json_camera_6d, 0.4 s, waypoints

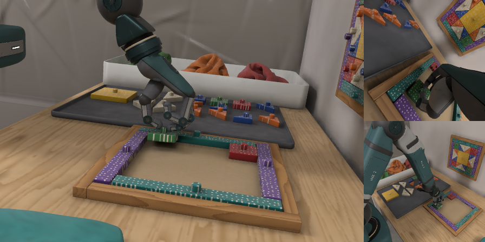R -31 21 666, -19 97 14, 98 18 7, 1, tips 17 33 107, 18 56 109, 7 43 68. Base. Camera 1033, 9 -96 -28
{"arm": {"position": [-0.031, 0.021, 0.666], "rotation": [-0.043, -0.154, 0.987, 0.981, 0.179, 0.071], "gripper": 0.001, "thumb": [0.017, 0.033, 0.107], "index": [0.018, 0.056, 0.109], "middle": [0.007, 0.043, 0.068]}, "base": [0.000, 0.000, 0.000]}

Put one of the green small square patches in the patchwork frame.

{"arm": {"position": [-0.035, 0.031, 0.669], "rotation": [-0.039, -0.155, 0.987, 0.981, 0.182, 0.067], "gripper": 0.000, "thumb": [0.018, 0.036, 0.106], "index": [0.019, 0.054, 0.107], "middle": [0.007, 0.043, 0.069]}, "base": [0.000, 0.000, 0.000]}
